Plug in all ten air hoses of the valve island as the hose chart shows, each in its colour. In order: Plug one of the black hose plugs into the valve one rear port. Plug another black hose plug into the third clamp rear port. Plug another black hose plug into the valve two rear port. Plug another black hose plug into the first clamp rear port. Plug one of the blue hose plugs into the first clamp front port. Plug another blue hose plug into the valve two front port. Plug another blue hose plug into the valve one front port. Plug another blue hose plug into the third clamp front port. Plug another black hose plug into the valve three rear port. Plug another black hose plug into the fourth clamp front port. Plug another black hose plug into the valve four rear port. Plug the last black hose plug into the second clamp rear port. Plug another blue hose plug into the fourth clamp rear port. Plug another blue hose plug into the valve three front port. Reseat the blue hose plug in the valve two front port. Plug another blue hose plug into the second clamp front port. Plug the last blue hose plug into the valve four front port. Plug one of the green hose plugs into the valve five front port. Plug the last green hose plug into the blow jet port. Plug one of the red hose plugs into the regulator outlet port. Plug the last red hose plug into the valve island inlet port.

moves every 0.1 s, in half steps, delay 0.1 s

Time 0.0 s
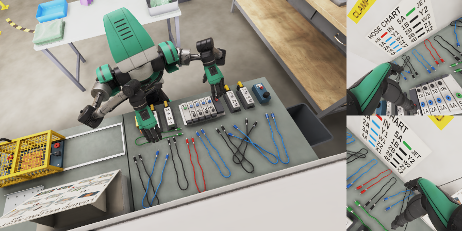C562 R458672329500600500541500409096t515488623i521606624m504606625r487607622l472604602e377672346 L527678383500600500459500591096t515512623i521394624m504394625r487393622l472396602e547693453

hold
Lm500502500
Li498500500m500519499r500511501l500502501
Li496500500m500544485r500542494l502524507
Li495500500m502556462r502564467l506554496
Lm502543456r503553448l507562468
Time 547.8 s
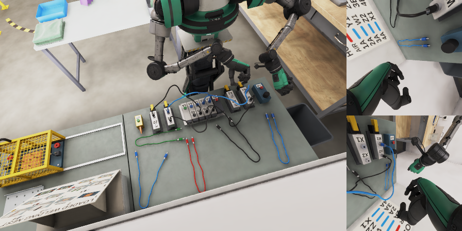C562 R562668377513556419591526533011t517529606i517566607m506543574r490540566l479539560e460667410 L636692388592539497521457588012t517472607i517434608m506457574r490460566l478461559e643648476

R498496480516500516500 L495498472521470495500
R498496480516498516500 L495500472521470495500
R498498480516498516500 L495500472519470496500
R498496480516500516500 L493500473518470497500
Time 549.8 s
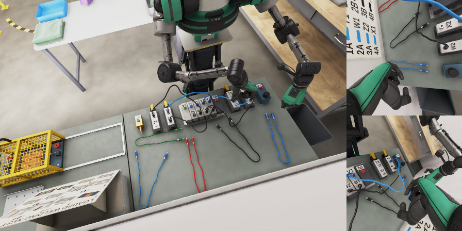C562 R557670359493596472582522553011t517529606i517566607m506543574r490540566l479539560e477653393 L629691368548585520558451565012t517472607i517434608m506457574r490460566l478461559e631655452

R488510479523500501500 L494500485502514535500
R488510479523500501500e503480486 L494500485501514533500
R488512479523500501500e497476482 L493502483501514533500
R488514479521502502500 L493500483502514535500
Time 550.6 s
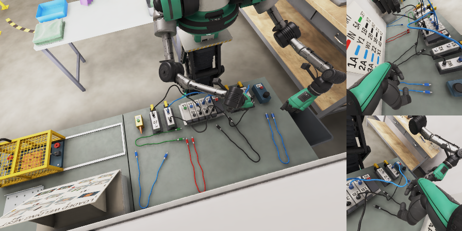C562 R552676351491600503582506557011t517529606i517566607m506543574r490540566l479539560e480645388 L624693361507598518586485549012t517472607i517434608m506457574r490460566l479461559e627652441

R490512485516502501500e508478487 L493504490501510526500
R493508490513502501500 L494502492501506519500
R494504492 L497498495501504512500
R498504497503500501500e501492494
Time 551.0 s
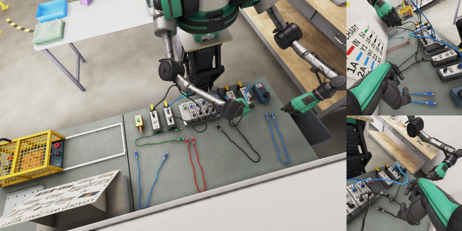C562 R550678349490599514583500556011t517529606i517566607m506543574r490540566l479539560e481642386 L622693359492598519590499544012t517472607i517434608m506457574r490460566l478461559e625649436

L500500500499502503500
R498498501500500500500
L500500500500500500500
hold
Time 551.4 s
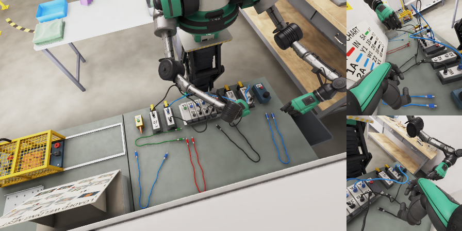C562 R550678349490599514583500557011t517529606i517566607m506543574r490540566l479539560e481641386 L622693359491598519591501542012t517472607i517434608m506457574r490460566l479461559e625649435

R500504500 L501504502
R500518500e511528505 L501518502e498520501
R500536500e516552509 L499536503e494542499
R498552501e517568510 L498552501e493558497
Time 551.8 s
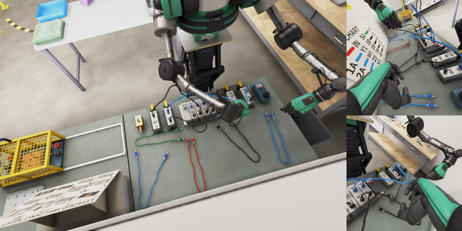C562 R550680349491599514582500557011t517529606i517566607m506543574r490540566l479539560e482646387 L622695359491598519590500543012t517472607i517434608m506457574r490460566l479461559e624652435

R500548500e515564507 L499548498e495554496
R500540500e512556504 L501540497e498548497
R500526500e511546502 L500524500e499544498
hold
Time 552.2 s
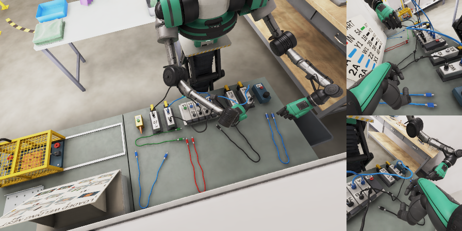C562 R549690348490599514583500556011t517529606i517566607m506543574r490540566l479539560e484658388 L622706359491598519590500543012t517472607i517434608m506457574r490460566l478461559e623663435

hold
hold
hold
hold
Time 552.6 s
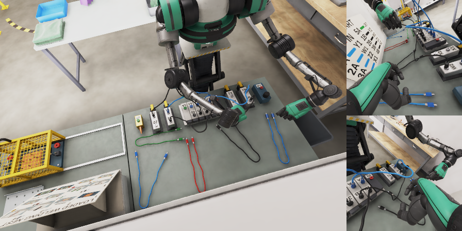C562 R550690349490599514582500557011t517529606i517566607m506543574r490540566l479539560e485659388 L622705359491598519590500543012t517472607i517434608m506457574r490460566l478461559e623663435

R500500500
R501500497 L502500496 B499500500
R503500491 L503500491 B496500500
R504500485 L504500485 B492500500
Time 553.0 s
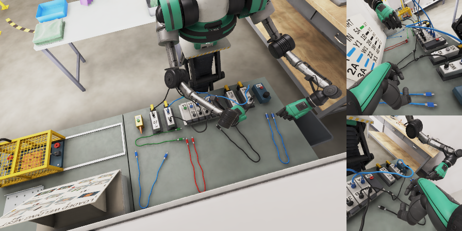C562 R550691348490599514583500556011t517529606i517566607m506543574r490540566l479539560e485658388 L622706359491598519590500543012t517472607i517434608m506457574r490460566l478461559e623662435

R505498482 L505500482 B489500500
R505496479 L505498479 B487500500
R507498475 L505498475 B486500500
R508500473 L506500474 B486500500
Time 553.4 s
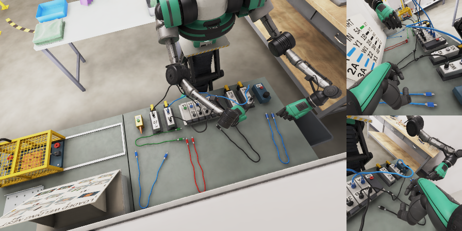C562 R550690349490599514582500557011t517529606i517566607m506543574r490540566l479539560e488653391 L622706359491598519590500543012t517472607i517434608m506457574r490460566l478461559e620657434

R507500475 L507500475 B487500500
R504500481 L506500481 B490500500
R502500489 L504498488 B493500500
R503500493
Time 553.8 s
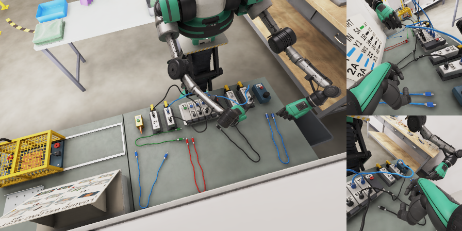C562 R549690349490599514582500557011t517529606i517566607m506543574r490540566l479539560e490648393 L622705360491598519590500543012t517472607i517434608m506457574r490460566l478461559e618651432

L499502496
hold
hold
hold
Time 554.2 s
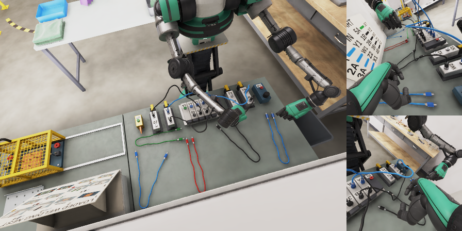C562 R550690348490599514582500557011t517529606i517566607m506543574r490540566l479539560e491648394 L622706359491598519590500543012t517472607i517434608m506457574r490460566l479461559e617651432

hold
hold
Re491492494
Re482484488
